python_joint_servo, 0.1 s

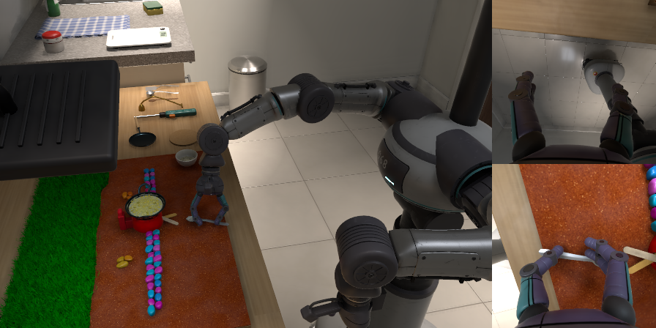R joints 110 -10 2 40 27 -59 6, 487 -33 14, 14 40 -90, 98 -15 9, 24, tips 0 -18 96, 8 17 97, -8 17 97. L joints 143 55 37 82 118 89 -76, 348 342 106, 0 0 -100, 0 -100 0, 83, tips 0 50 96, 8 -49 97, -8 -49 97. Torso joints 200. Camera 551 658 646, -17 -80 -58, -98 20 0
right.servo_j([1.928, -0.180, 0.040, 0.705, 0.472, -1.036, 0.111])
right.gripper.move(0.024)
right.move_thumb(0.000, -0.018, 0.096)
right.move_index(0.008, 0.017, 0.097)
right.move_middle(-0.008, 0.017, 0.097)
left.servo_j([2.495, 0.960, 0.650, 1.437, 2.054, 1.548, -1.333])
left.gripper.move(0.083)
left.move_thumb(0.000, 0.050, 0.096)
left.move_index(0.008, -0.049, 0.097)
left.move_middle(-0.008, -0.049, 0.097)
torso.move(0.200)

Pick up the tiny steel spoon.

right.servo_j([1.966, -0.146, 0.047, 0.788, 0.472, -1.009, 0.063])
right.move_thumb(0.000, -0.017, 0.096)
right.move_index(0.008, 0.018, 0.097)
right.move_middle(-0.008, 0.018, 0.097)
